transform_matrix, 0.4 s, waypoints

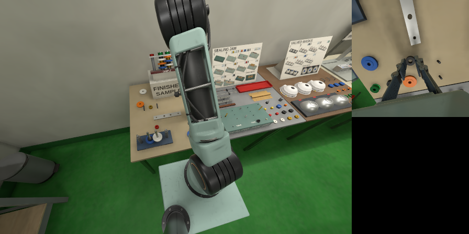R 440 -75 47, -1 0 -100, 100 0 -1, 28. Base. Camera -10 118 704, 54 -13 -83, -23 -97 0
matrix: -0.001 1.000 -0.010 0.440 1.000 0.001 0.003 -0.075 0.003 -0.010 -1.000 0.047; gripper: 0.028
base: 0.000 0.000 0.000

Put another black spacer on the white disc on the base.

matrix: 0.000 1.000 -0.012 0.381 1.000 0.000 0.001 0.026 0.001 -0.012 -1.000 0.124; gripper: 0.018
